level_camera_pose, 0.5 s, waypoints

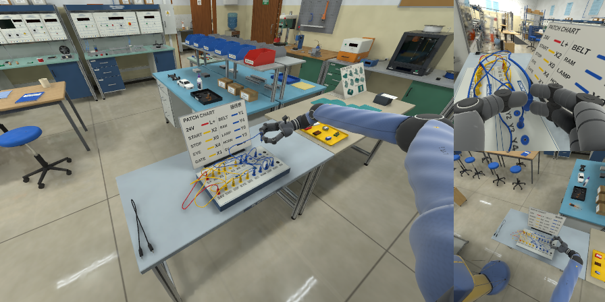R 186 573 845, -94 31 -15, -18 -8 98, 2, tips 0 -14 158, 15 10 160, -15 11 160. Base. Head -13 38. Camera 750, 0 62 78, 100 0 0
R547643461406531485482492598002t500500500i500500500m500500500 B500500500 E500500

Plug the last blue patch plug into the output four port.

R548660463404526486483490598000t500511494i500491495m500489494
